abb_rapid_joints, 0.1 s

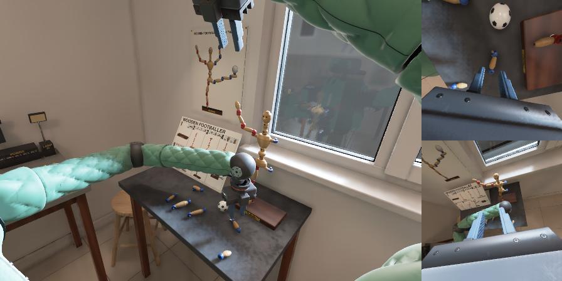R joints 127 37 -71 106 -83 98 -110, 625 -77 647, 61 19 -77, 12 -98 -15, 32. L joints 80 21 -77 101 80 -102 142, 731 -65 75, 3 4 -100, 90 -44 1, 31. Torso joints 471. Camera 216 -413 630, 66 63 -39, 70 -72 2
T_ROB_R: MoveAbsJ [127.1,37.5,-70.6,106.1,-82.5,97.5,-109.8], vmax, fine, tool0;
T_ROB_R: g_MoveTo 32.0;
T_ROB_L: MoveAbsJ [80.3,21.1,-77.1,101.5,80.0,-102.4,142.1], vmax, fine, tool0;
T_ROB_L: g_MoveTo 31.4;
Set_torso [470.6];

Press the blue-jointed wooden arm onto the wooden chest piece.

T_ROB_R: MoveAbsJ [127.1,37.4,-70.5,106.1,-82.5,97.6,-109.9], vmax, fine, tool0;
T_ROB_L: MoveAbsJ [79.6,20.5,-77.5,100.3,79.8,-101.9,142.0], vmax, fine, tool0;
Set_torso [469.7];
